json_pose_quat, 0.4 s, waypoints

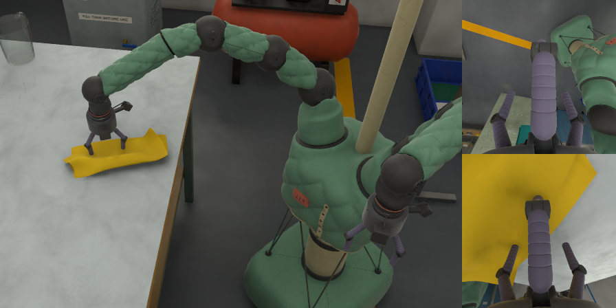R 586 -519 828, -4 -10 -99, 61 -79 6, 100. L 369 302 1045, 0 0 -100, 0 -100 0, 102. Camera 1048 569 2027, -46 -50 -73, -77 64 4
{"right": {"position": [0.586, -0.519, 0.828], "rotation": [0.041, 0.945, 0.323, -0.034], "gripper": 0.100}, "left": {"position": [0.369, 0.302, 1.045], "rotation": [0.001, -1.000, 0.000, 0.001], "gripper": 0.102}}

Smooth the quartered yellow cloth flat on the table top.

{"right": {"position": [0.578, -0.514, 0.826], "rotation": [0.031, 0.989, 0.139, -0.041], "gripper": 0.099}}
